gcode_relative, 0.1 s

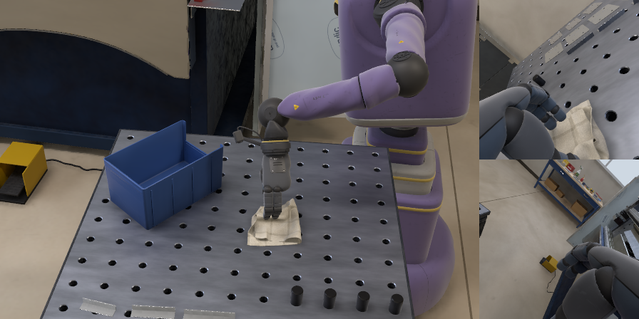R 412 37 1144, 0 0 -100, 100 0 0, 83, tips 17 -11 104, 26 92 107, 7 92 107. L 330 717 860, 2 -1 -100, 30 -95 1, 44, tips 17 -11 105, 26 -70 106, 7 -70 106. Camera 218 1809 1815, 13 -79 -60, -98 -18 2

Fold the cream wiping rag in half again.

T2 G91 G1 X-6.0 Y1.9 Z4.9 A0.0 B0.0 C-3.7 S44.0
